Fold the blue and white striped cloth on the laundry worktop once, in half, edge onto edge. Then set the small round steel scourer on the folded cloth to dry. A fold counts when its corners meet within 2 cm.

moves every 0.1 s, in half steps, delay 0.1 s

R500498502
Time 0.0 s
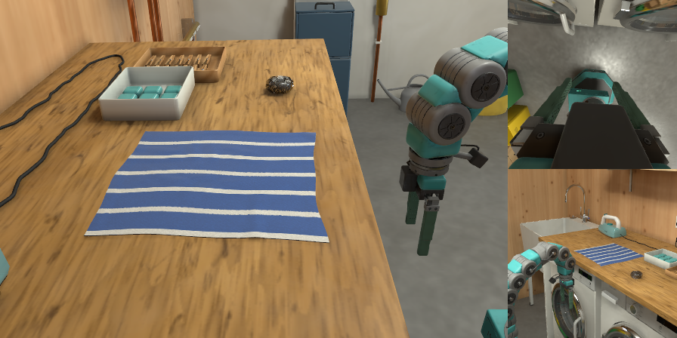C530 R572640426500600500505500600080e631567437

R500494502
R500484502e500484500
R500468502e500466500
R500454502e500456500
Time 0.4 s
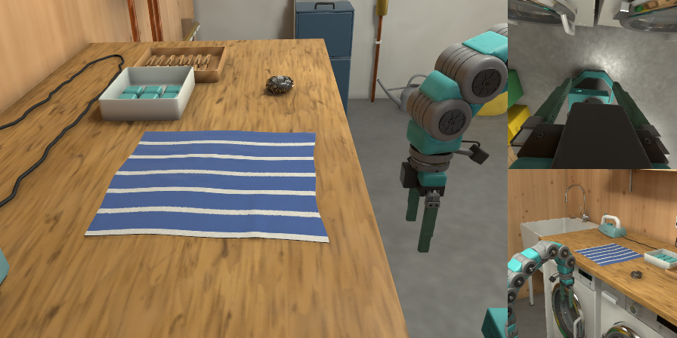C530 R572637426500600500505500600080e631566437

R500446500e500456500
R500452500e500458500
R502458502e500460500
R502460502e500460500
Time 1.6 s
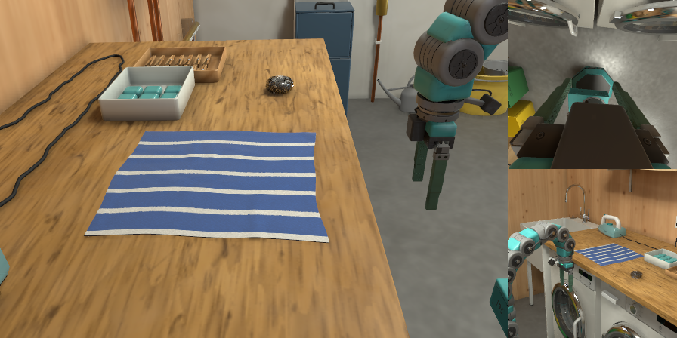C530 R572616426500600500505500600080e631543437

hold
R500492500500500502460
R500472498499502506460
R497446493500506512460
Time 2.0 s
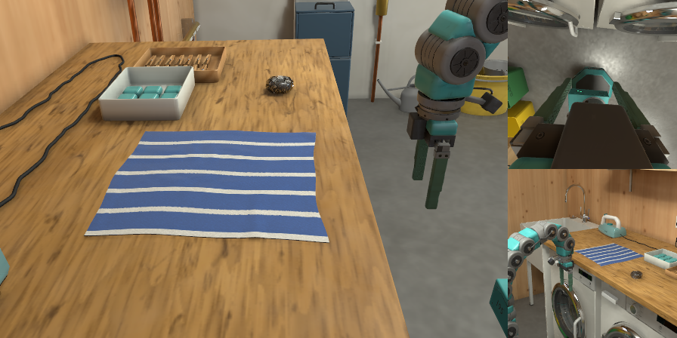C530 R572615426499600500505500600080e631543437

R493422487501508518500
R493410483502510522500
R488406480503512524500
R479410474503512526500
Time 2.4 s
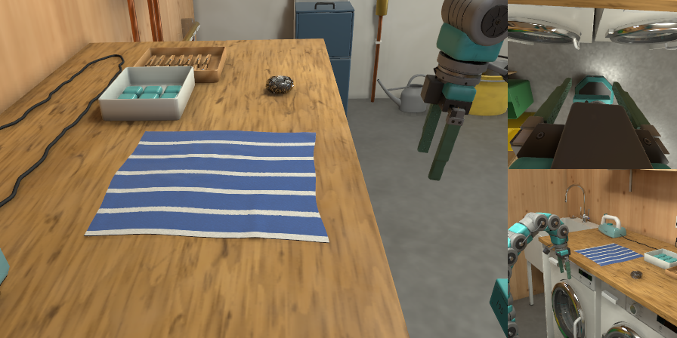C530 R570597422484599502512500599080e638539432

R458428471503512526500
R437446471503512524460
R418462475504512520463
R407474481503510516500
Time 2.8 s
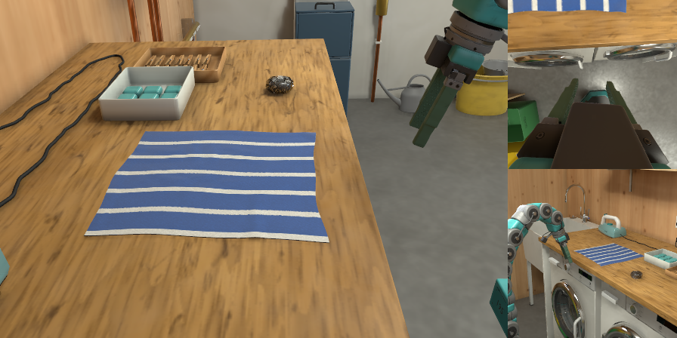C530 R559582416467594507521500598050e638536424

R402482480503508514500
R405486473503508516500
R413490460504510520500
R426494445504512522500
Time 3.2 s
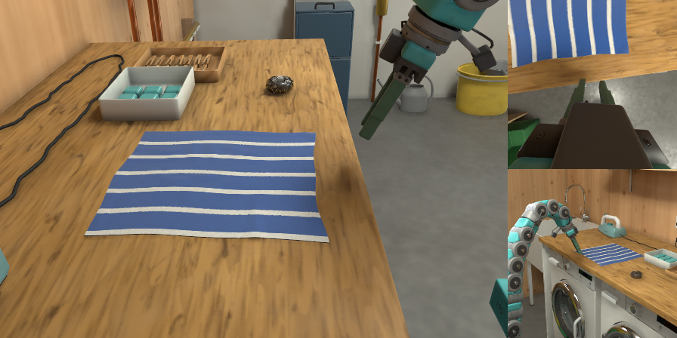C530 R538578410459590513528499596026e622539415

R443496427506512521500
R457498417506512519500
R467498411505510517500
R468502408505506515500
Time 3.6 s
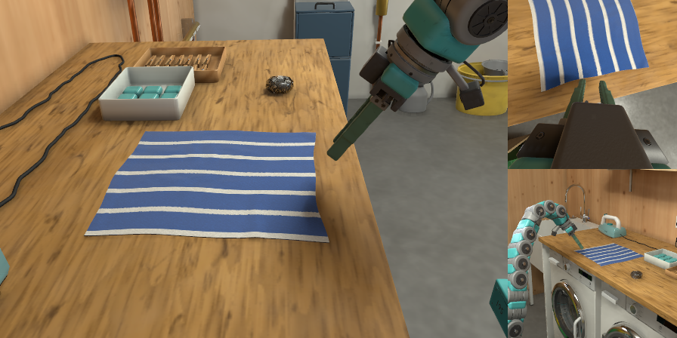C530 R527577393449583521537499593026e613544401

R465506411503504514500
R464512417502502512500e459542435
R466518431502500510500e475532442
R474524448e483524456
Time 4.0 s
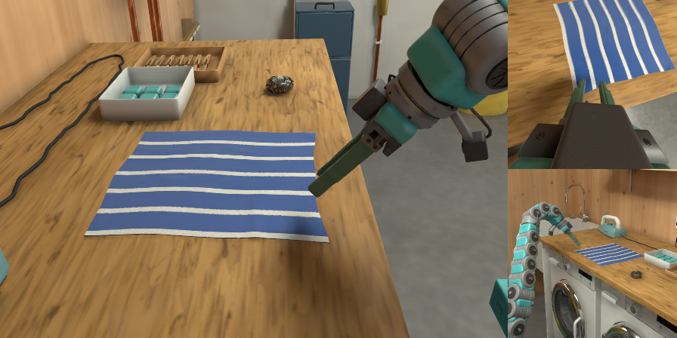C530 R519579374443578525540500592026e603553386

R480516469501500506500e492514469
R488512478
R498506490
hold
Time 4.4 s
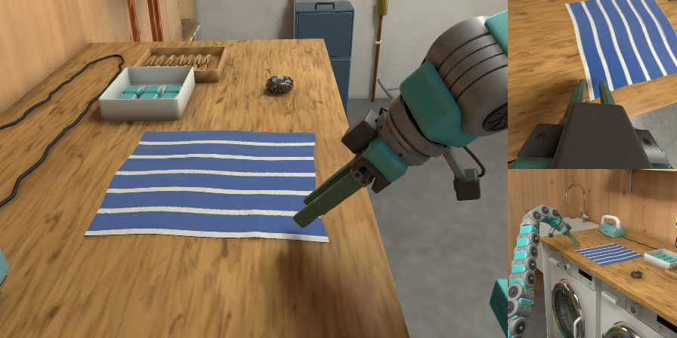C530 R514583367441576526540500592026e600558379

R502498502
hold
R502500502500500498500
R507502507497500494500
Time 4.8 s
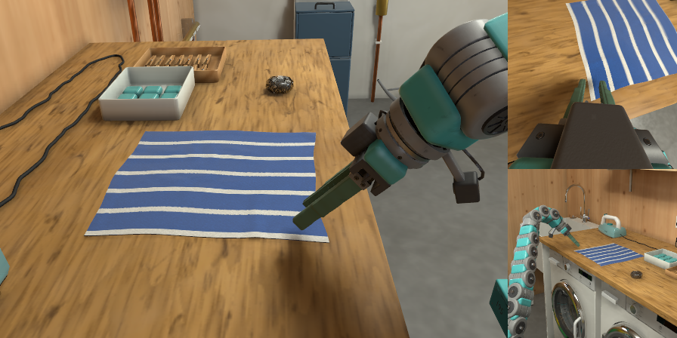C530 R514583367440576526540500592026e600558379

R508510511496500491500
R510518510496500491500
R507522507494500491500
R505514505
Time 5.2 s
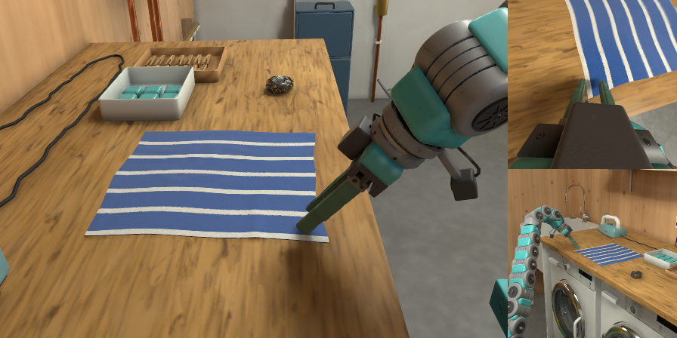C530 R516587369445580524540500592026e599557381

R502510502
R502506500
R502506502
R502506502
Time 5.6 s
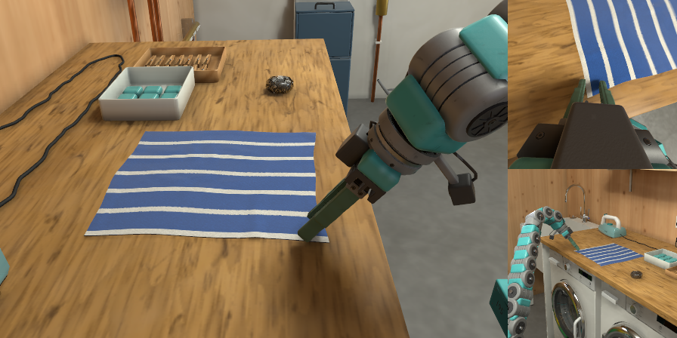C530 R516589369447581523540500592026e600556382

R503502504500500500492
R503500506
R504500509500500500490
R506500511
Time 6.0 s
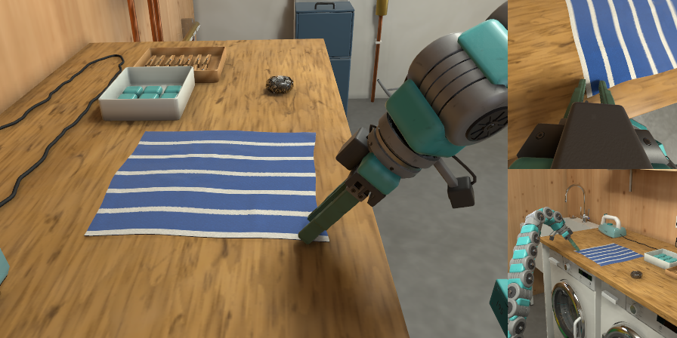C530 R516590369447581523540500592021e601556382

R506500509500500500491
R506502509500500500492
R504502509
R503502507500500498495
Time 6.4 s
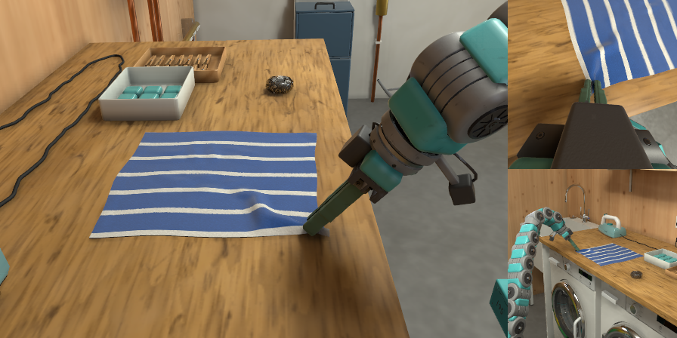C530 R517590371446581523540500592006e603554384

hold
hold
R502504502
hold
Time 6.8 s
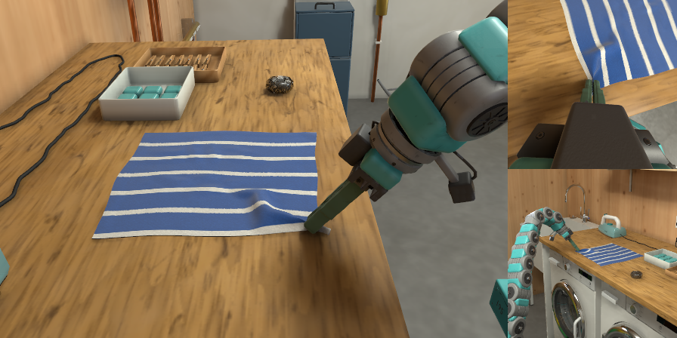C530 R517590371447581523540500592002e603554384

hold
hold
hold
R503484507500498502500
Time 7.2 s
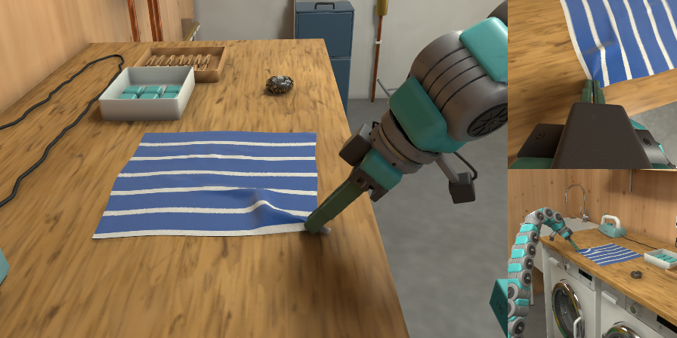C530 R517590371447581523540500592002e603554384

R507460517501496506500
R513440534501490506500
R515434548500484502500
R514442564500480498500
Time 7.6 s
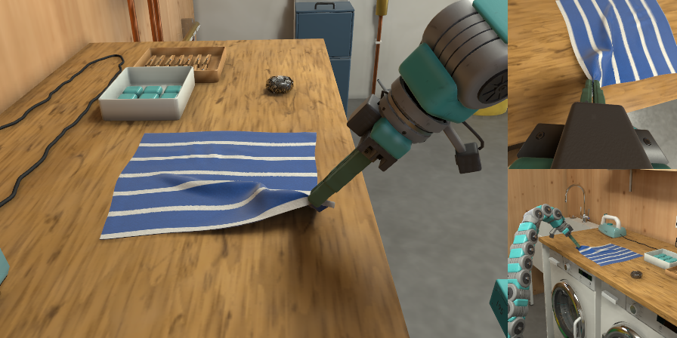C530 R519581376443579521534500594002e606551388

R512454575500478498500
R511466579499474494500
R510478584498472492500
R508488586498472492500
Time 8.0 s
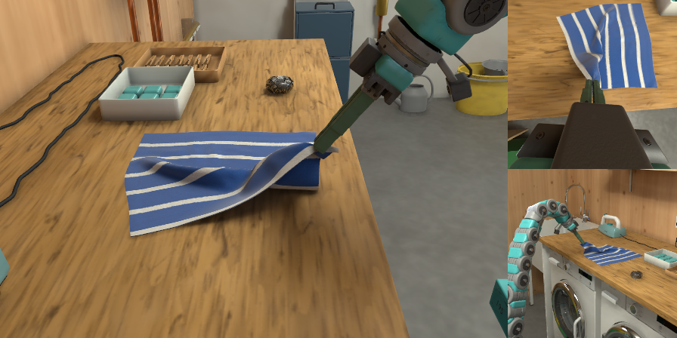C530 R521572393443582509516500599002e611544403

R510496586500472490500
R508506586502472489500
R506514586500472492500
R506524584500474490500
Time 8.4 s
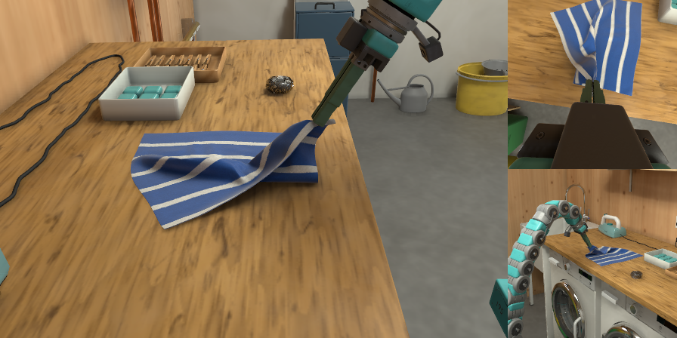C530 R523573412448586497494500600002e612541422

R503534577502476487500
R501536559504482489500
R502528540502488491500
R504514522501494496500
